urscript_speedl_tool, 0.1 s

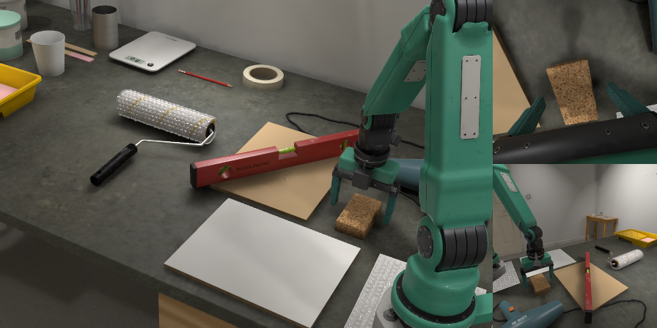R 282 857 1106, 0 100 0, 88 0 -47, 104. Camera 891, 3 57 82, 100 -5 0

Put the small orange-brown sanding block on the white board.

speedl(in_tool([0.002, -0.007, 0.014, 0.00, 0.00, 0.00]), a=5)
rq_move(13)
